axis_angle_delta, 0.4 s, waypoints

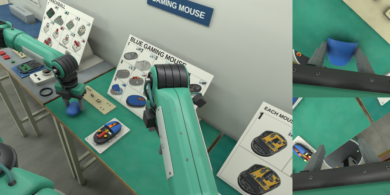R 409 -423 1001, 0 1 -100, -60 -80 -1, 71. L 465 12 825, 0 -1 -100, 34 -94 1, 58. Camera 76 -563 1478, 65 37 -67, 55 -83 7

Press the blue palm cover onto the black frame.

right position: 0.0 0.0 0.0
left position: -0.4 -4.1 3.1; rotation: 0.06 -0.02 -1.00 6.6; gripper: 5.2
